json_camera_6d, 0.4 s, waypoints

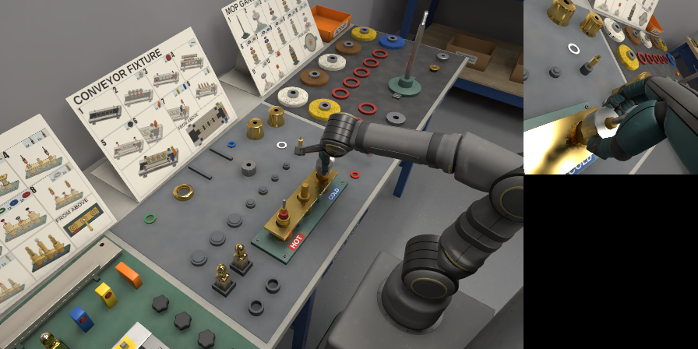R 154 -24 971, 0 70 71, 12 -71 70, 34, tips 13 16 104, 21 63 105, 5 63 105. Base. Camera 779, -1 -69 -72
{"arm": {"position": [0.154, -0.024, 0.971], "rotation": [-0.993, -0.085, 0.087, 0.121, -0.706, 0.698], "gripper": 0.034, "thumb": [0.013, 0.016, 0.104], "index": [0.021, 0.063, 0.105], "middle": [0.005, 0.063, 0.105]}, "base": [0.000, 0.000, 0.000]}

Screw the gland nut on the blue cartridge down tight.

{"arm": {"position": [0.153, -0.025, 0.971], "rotation": [-0.671, -0.533, 0.515, 0.741, -0.485, 0.464], "gripper": 0.032, "thumb": [0.014, 0.016, 0.104], "index": [0.021, 0.063, 0.105], "middle": [0.005, 0.064, 0.105]}, "base": [0.000, 0.000, 0.000]}
